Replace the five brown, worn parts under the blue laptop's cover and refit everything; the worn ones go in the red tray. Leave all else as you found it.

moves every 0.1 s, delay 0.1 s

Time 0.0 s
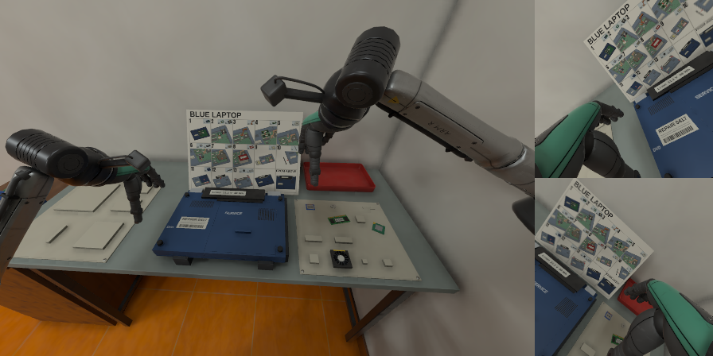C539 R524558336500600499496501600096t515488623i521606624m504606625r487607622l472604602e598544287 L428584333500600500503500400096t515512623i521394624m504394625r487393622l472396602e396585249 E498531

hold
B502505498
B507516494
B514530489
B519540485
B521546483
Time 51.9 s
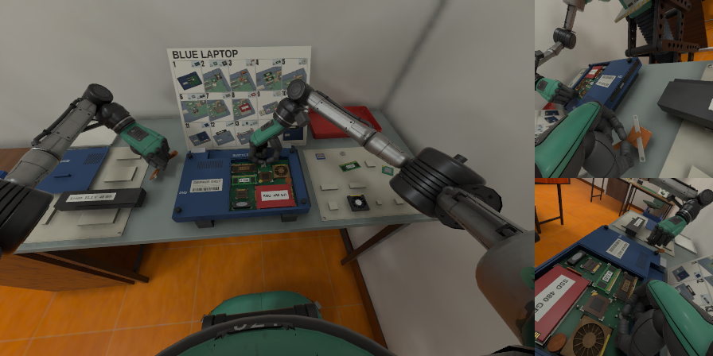C553 R502611345507596474401505490000t517536606i519554608m506544574r490540566l479539560e572565297 L420614343507600496411509544000t518464607i519448608m507455562r490457556l478458551e407560279 E494546

Rt500503500i500497499
Rt500504500
Rt500504500
Rt500502500i500499500
Rt501502498i501497498m500500499r500500499l500500499
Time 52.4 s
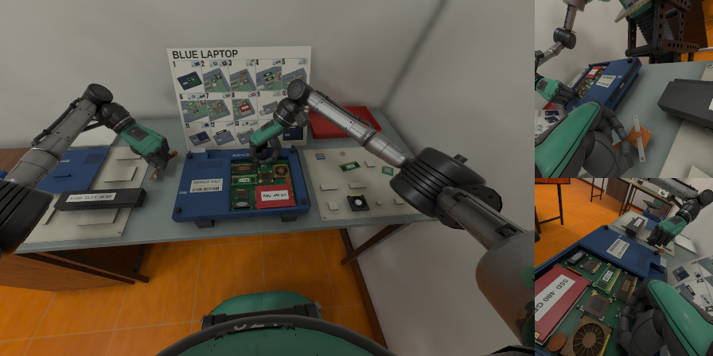C553 R502611345507596475401505490000t517540606i519552608m506544574r490540565l479539559e572565297 L420614343507600496411509544000t518464607i519448608m507455562r490457556l478458551e407560279 E494546

Rm500500497r500500497l500500498
R501501500l501500497
R501500500t500502499m500500497r500500497
R501499500i500497499m500500497r500501498l501501498
Rm500500497r500501498
R501498500l500501499
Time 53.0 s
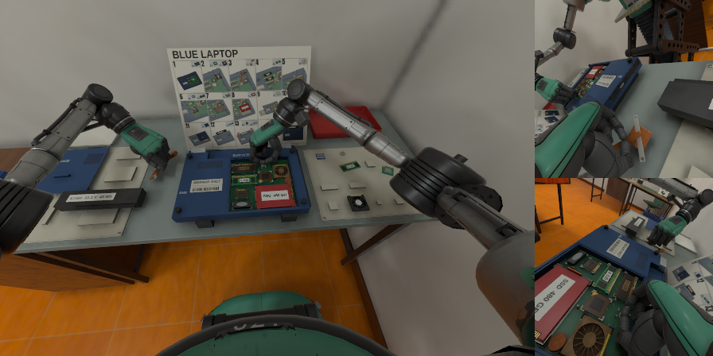C553 R502611345508596474401505490000t517540606i519551608m506544570r490541562l479540556e572565297 L420614343507600496411509544000t518464607i519448608m507455562r490457556l478458551e407560279 E494546

Rl500500499
R500498500m500500499l500500499
Rt501501499i501498499
R499498499
hold
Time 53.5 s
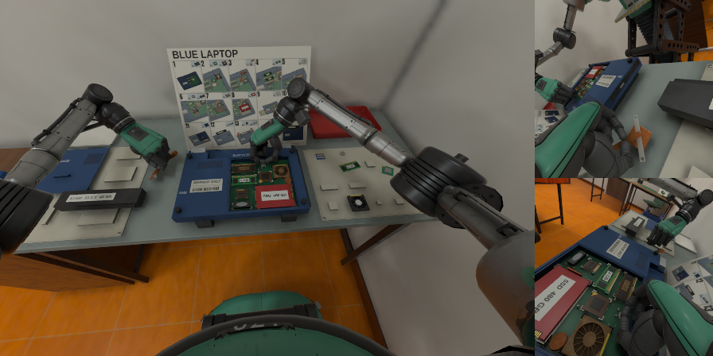C553 R502610345508596474401505490000t518539606i520551608m506544568r490541561l479540555e572565297 L420614343507600496411509544000t518464607i519448608m507455562r490457556l478458551e407560279 E494546

R500498500t500502499
hold
R500498500
R500498499
R500495499
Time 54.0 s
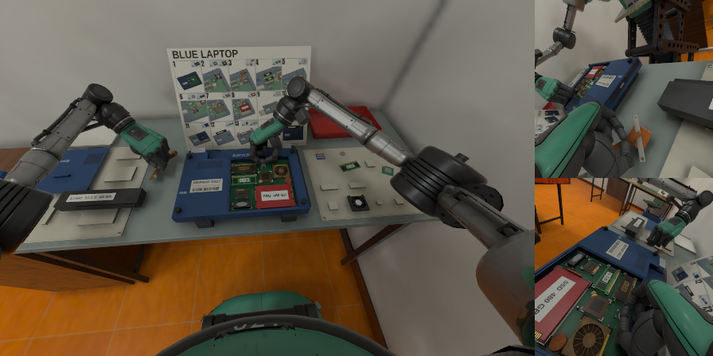C553 R502609345508596474401505490000t517539606i520551608m506544568r490541561l479540555e572564297 L420614343507600496411509544000t518464607i519448608m507455562r490457556l478458551e407560279 E494546

R500491500 Lt503484489i502508496
R500486500
R501485499
R501490499 Li497512492
R500496500
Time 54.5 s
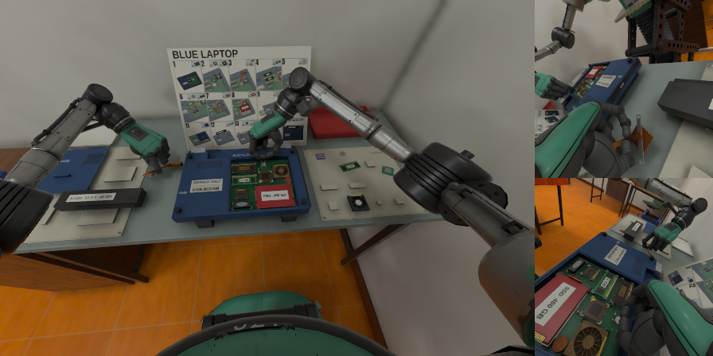C553 R503603345508596474401505490000t517539606i520551608m506544568r490541561l479540555e573563298 L420614343507600496411509544000t519464607i525447609m507455562r490457556l478458551e407560279 E494546

hold
Lt500491496i502511492
Lt500490495i502510494
hold
hold
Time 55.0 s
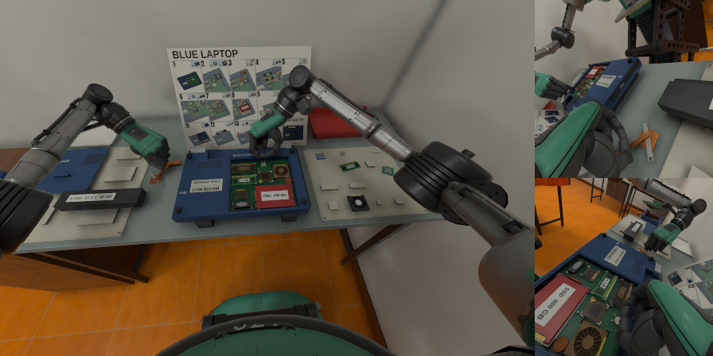C553 R502603345508596474401505490000t517539606i520551608m506544568r490541561l479540555e573563298 L420614343507600496411509544000t519459605i519450607m507455562r490457556l478458551e407560279 E494546

Li502510493
R500501499t500501499i500499499
R500505499t500498500i500503500m500500502r500500501l500500501
R500508500501500500500t500492500i499510500m500499504r500499503l500499502 Lt500495497i501505496m500499498r499499498l500499498
R500506500t500490500i499514500m500500505r500499505l500498503 Lt499501500i500500499
Rt500491501i498512500m500500504 Lm500500501r500501500l500500501
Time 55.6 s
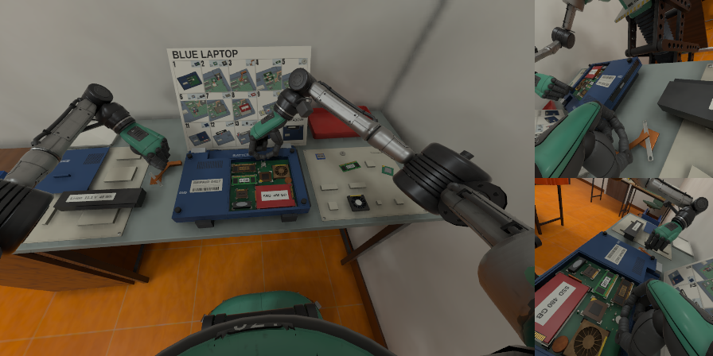C553 R502606345508597475401505490003t517533606i519559608m506543572r490540564l479539557e573563298 L420614343507600496411509544000t518460605i519449607m507454561r490456555l478458549e407560279 E494546

Rt500496501i498506500l500500502 Li500500499m500501504r500502503l501501503
Lm500502505r500502504l501502504
Lm500501504r500501503l501501503
Rl500500501 Lm500501503r500501502
R500500500500500499500 Ll500500502
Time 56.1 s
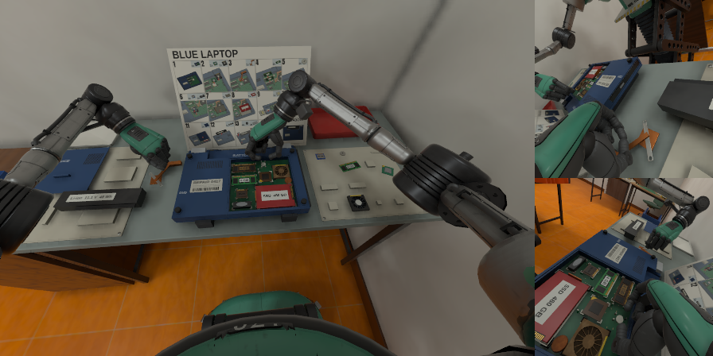C553 R502606345508597475401505490010t517529607i517565608m506544574r490540566l478539559e573564298 L420614343507600496411509544000t518461605i519448607m507456566r490458559l479459553e407560279 E494546

R499501500503500498500 Lm500500502r500500501
R498502499507499496500 Lt500499500i500502499r500500501
R498504499512498493500
R498504499515498491500
R498505499516498490500
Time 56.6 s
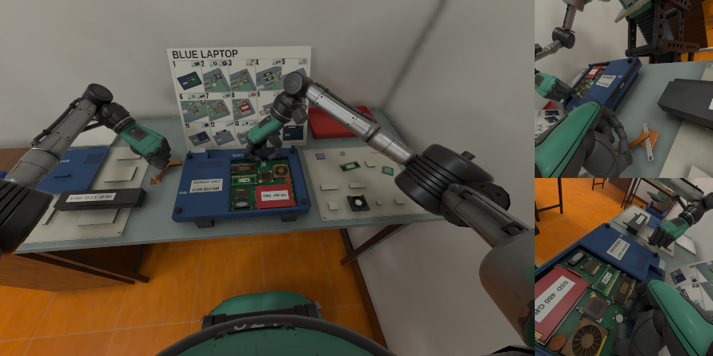C553 R502608345518598491402517490010t517529607i517565608m506544574r490540566l478539560e575563297 L420614343507600496411509544000t518461605i519448607m507456568r490459560l478459555e407560279 E494546

R498505499515498491500e505494501 Lt500499500
R498506500510498494500
R499506500505499497500
R500506500
R501505500500500499500
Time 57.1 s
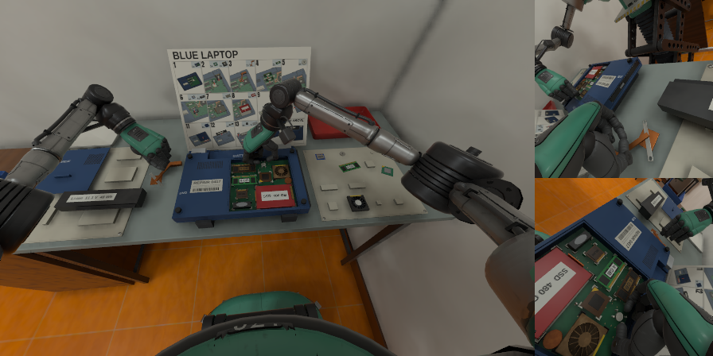C553 R501610346527596507404528491010t517529607i518563607m506544574r490540566l478539560e576562298 L420614344507600496411508544000t518461605i519448607m507456568r490459560l478459555e407560280 E494546

R502505500t500503499i500498501 Lt500498500i500503499
Rt500505499i500497501
Rt500505500i500497501
Ri500496501
Rt500502500i500496500
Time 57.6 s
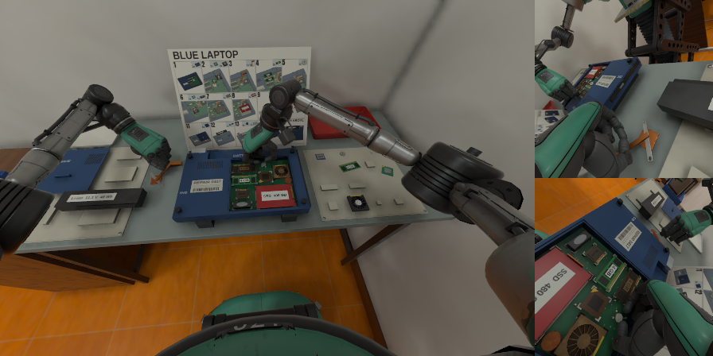C553 R501610346527596507404527491004t517534606i518562607m506544574r490540566l478539560e576562298 L420614343507600496411509544000t518460606i519449608m507456568r490459560l478459555e407560280 E494546

Rt500502500i501496500
Rt500502500i501495500 Lt500499499
Rt500502500
Rt500502500i500495500
Rt500502500i500495500
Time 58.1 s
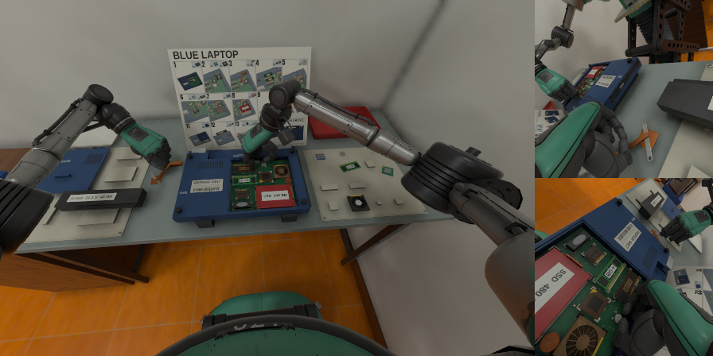C553 R501610346527596507404527491000t517537607i518559608m506544574r490540566l478539560e576562298 L420614343507600496411509544000t517460605i519449608m507456568r490459560l478459555e407560280 E494546

Rt500502500i501495500
Rt500502500i501495500
Rt500503500i500496500
Rt500504500i500496500
Rt500504500
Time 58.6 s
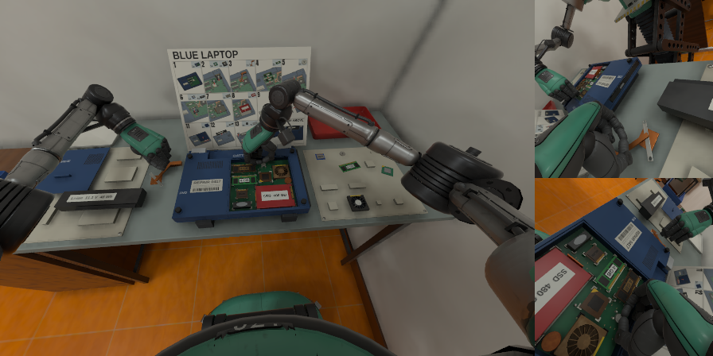C553 R501610346527596507404528491000t518540607i519553608m506544574r490540566l478539560e576562298 L420614344507600496411509544000t517461605i519449608m507456568r490459560l478459555e407560280 E494546

Rt500501499i500498499
Rt501502498i501497498m500500498r500500498l501501498
Ri501496498m500500497r500500497 Li500502499
Rt500502499m500500497l501500497
R504504500t500502499m500500497r500500497l500500498
R504503500m500500497r500501498l500500498
R503502500i500497499r500501498
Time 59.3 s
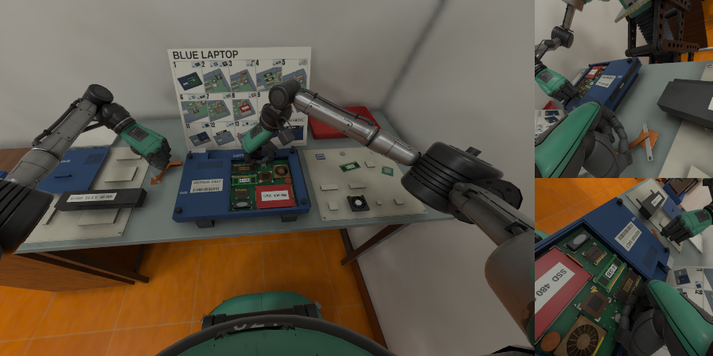C553 R501610346527596507404528491000t518541606i519552607m506544570r490540562l479539556e576562298 L420614343507600496411509544000t517461605i519449608m507456568r490459560l478459555e407560280 E494546

Rl500501499
R501501500
Rt500502499i500499499
R501500500
hold
R500499499
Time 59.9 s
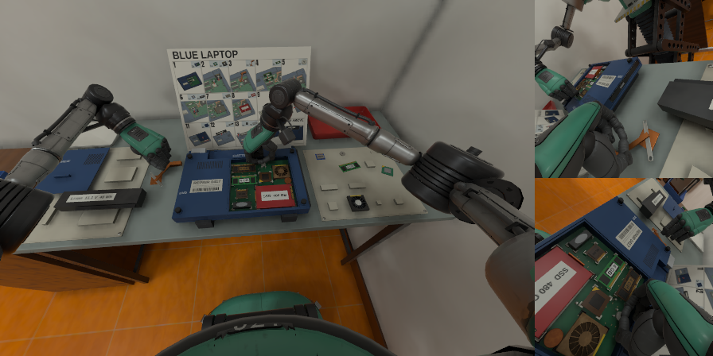C553 R502609346528596507405529491000t517540606i519552607m507544568r490541561l479540555e576562298 L420614343507600496411509544000t517461605i519449608m507456568r490459560l478459555e407560279 E494546

R500499499t500501499
R500499500
R500498500
hold
R500498500
R500494500
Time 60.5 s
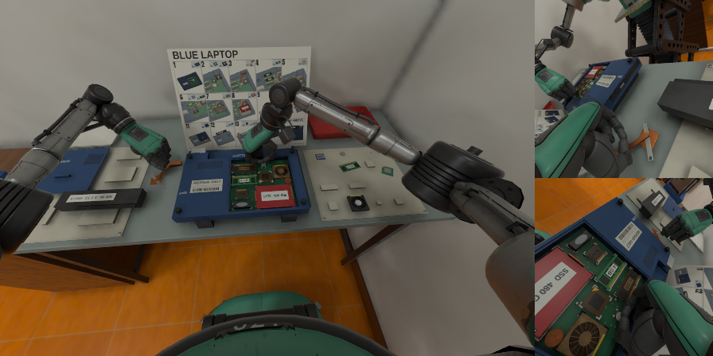C553 R502609346528596507405529491000t517540606i519552607m507544568r490541561l479540555e576561298 L420614343507600496411509544000t517461605i519449608m507456568r490459560l478459555e407560279 E494546

R500490500
R500486499
R501485499
R500490500
R500497500
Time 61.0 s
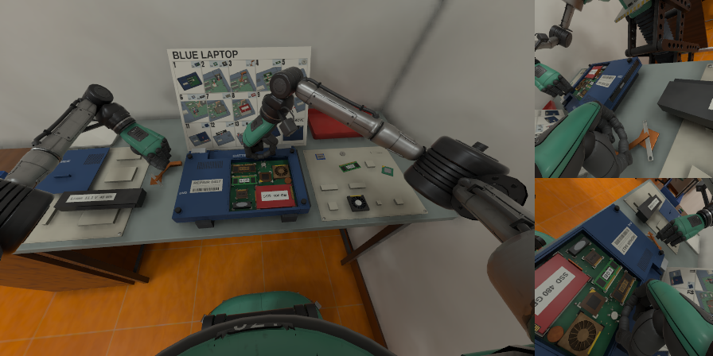C553 R502603346528596507405529491000t517540606i519552607m507544568r490541561l479540555e576559299 L420614343507600496411509544000t517461605i519449608m507456568r490459560l478459555e407560279 E494546

hold
hold
R500505500
R500509500t500498500i499503500m500500501r500500501l500500501
R500507499t500492500i499509500m500499503r500500502l501499503
Rt500489500i498513500m500499504r500499505
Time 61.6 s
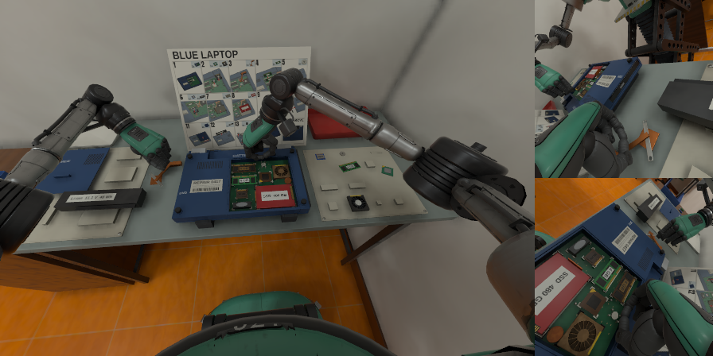C553 R502606346528596506405529491000t517538606i519555607m507544569r490541562l479540556e576560298 L420614343507600496411509544000t517461605i519449608m507456568r490459560l478459555e407560279 E494546

Rt500490501m500499504r500499503l500499503
Rt500495500m500500502
Rm500501502r500500501
Rl500500501
R501500501
R502500502499500503500
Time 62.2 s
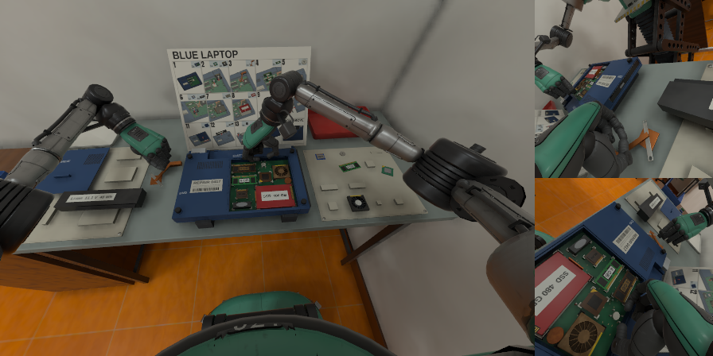C553 R502606346528596507405529491011t517529606i517566607m507543574r491540566l478539559e576560298 L420614343507600496411509544000t517461605i519449608m507456568r490459560l478459555e407560279 E494546

R503499503498501507500
R505499504497501510500
R507499506496500513500
R508500506496500514500
R507502505496501514500
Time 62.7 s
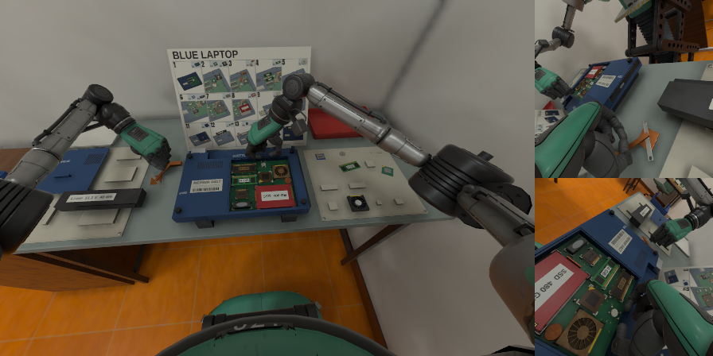C553 R504605348509600501401509490011t517529606i517566607m507544574r491540566l478539560e581564295 L420614343507600496411509544000t517461605i519449608m507456568r490459560l478459555e407560279 E494546

R505507504497501510500
R503511503498500506500
R501512502
R500509501
R500507500i500500501
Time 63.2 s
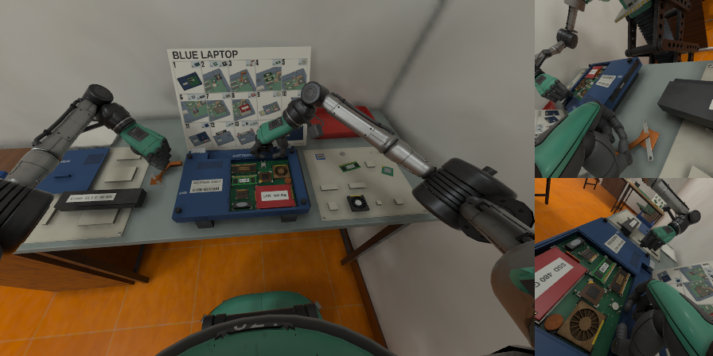C553 R505609350498600498400498491010t518529605i518565607m507544574r491540566l478539560e582567293 L420614344507600496411508544000t517461605i519449608m507456568r490459560l478459555e407560280 E494546

Rt499502501i500498501
Rt499504501i500496501
hold
Ri500496501
Rt499502501i500496501
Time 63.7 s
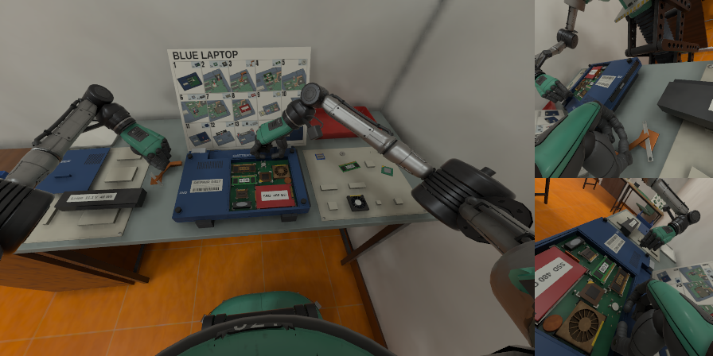C553 R505609350498600498400498491005t518532606i518562607m507544574r491540566l478539560e582567293 L420614344507600496411509544000t517461605i519449608m507456568r490459560l478459555e407560280 E494546

Rt499502501
Rt499502501i500496501
Rt499502501i500496501
Rt499502501i500496501
Ri500496500
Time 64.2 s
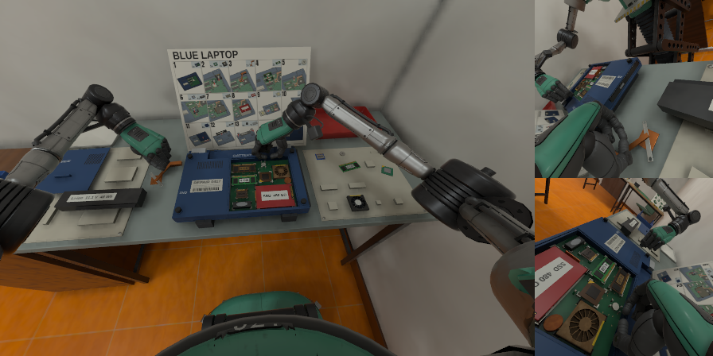C553 R505609350498600498400498491000t518536605i519557607m507544574r491540566l478539560e582567293 L420614344507600496411508544000t517461605i519449608m507456568r490459560l478459555e407560280 E494546

Rt499502501i500496500
Rt499502501i500496500
Rt499502501
Rt499502501i500498501
Rt499502501
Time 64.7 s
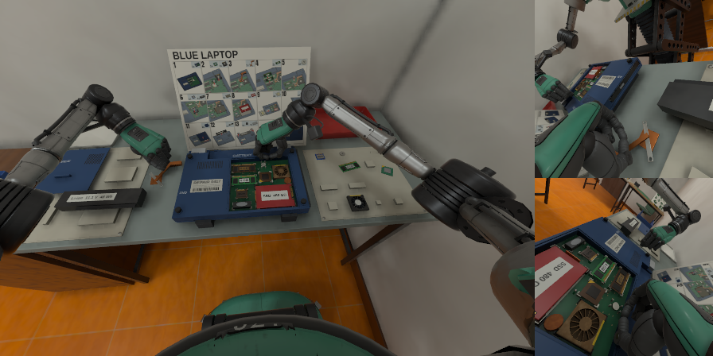C553 R505609350498600498400498491000t518539605i519552607m507544574r491540566l478539560e582567293 L420614344507600496411508544000t517461605i519449608m507456568r490459560l478459555e407560280 E494546

Rt499503501
hold
Rt499503501
Rt499503501
Rt500502499i501497499m500500499r499500499l500500499
Rt500505497i501493496m500500497r500500497l501500497
Rt501508495i502491494
Rt500508496i502491495m500500497r500500497
Rm500500497r500500497l501501497
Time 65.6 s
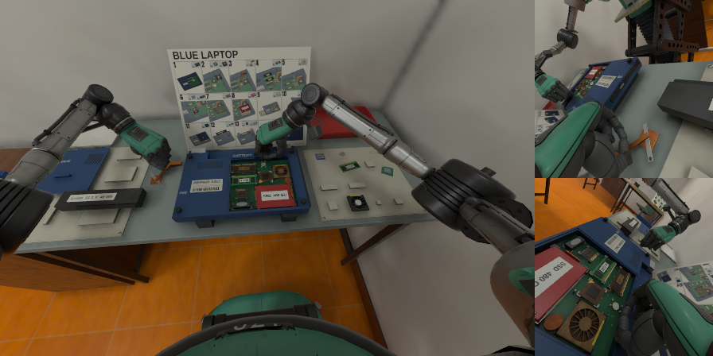C553 R505610350498600498400498491000t519540605i519551606m507544571r490540563l479539557e582567293 L420614344507600496411508544000t517461605i519449608m507456568r490459560l478459555e407560280 E494546

Rm500500497
Rm500500497r500500497
Rm500500497r500500497l500500498
R500504500m500500497l500500498
Rm500500497r500501497l500500498
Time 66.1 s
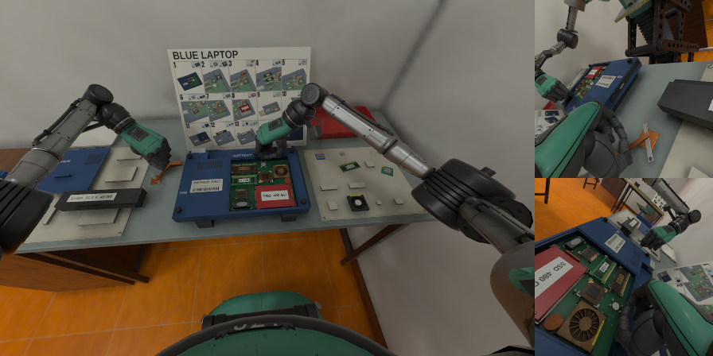C553 R505609350498600498400498491000t518540605i519551607m507544566r491540559l479540553e582567293 L420614344507600496411509544000t517461605i519449608m507456568r490459560l478459555e407560280 E494546

R501503500m500500497l500501498
Rt500504498i501496498m500500497r500501497l500501498
R500502500t499500500i500499500m500501498r499501499
Rm500501501r499502501l500501501
R501501500i500499500m499500503r499501502l500500502
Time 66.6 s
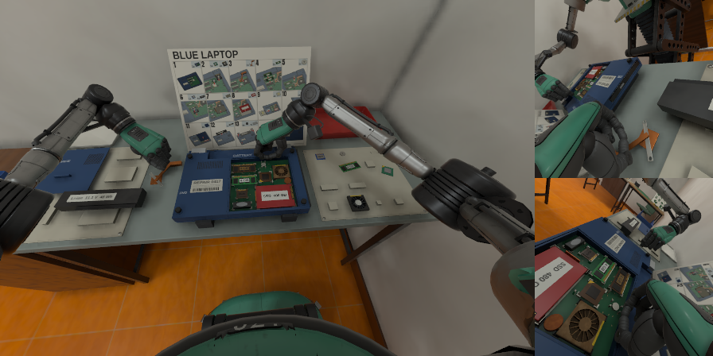C553 R505609349498600498400498491000t518540605i519551607m507545563r490541556l479541551e582567293 L420614343507600496411509544000t517461605i519449608m507456568r490459560l478459555e407560280 E494546

Rt500502499i501498499m499499504r500500503l500499503
R501500500t500506497i501494497
R500500500t501508496i502492495m500501500r500501500l501500500
R500499500t500507497i501493496m500501498r500501498l500501498
Rt500504498i501496497m500500497
